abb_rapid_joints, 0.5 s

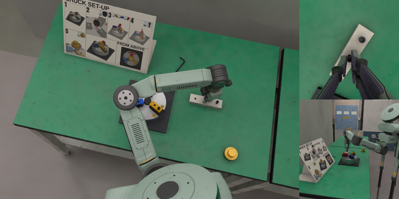R joints -19 111 80 109 67 92 -10, 575 -282 902, 0 0 -100, -99 -14 0, 9. Torso joints 567. Base. Camera 124 72 2256, 34 -7 -94, -16 -99 1
MoveAbsJ [-19.4,110.6,79.8,108.6,67.0,92.5,-9.8], vmax, fine, tool0;
g_MoveTo 9.1;
Set_torso [567.3];
Set_base [0.0,0.0,0.0];

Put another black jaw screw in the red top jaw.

MoveAbsJ [-19.3,112.0,78.0,106.9,65.2,94.2,-9.2], vmax, fine, tool0;
g_MoveTo 0.0;
Set_base [-0.2,0.0,0.0];
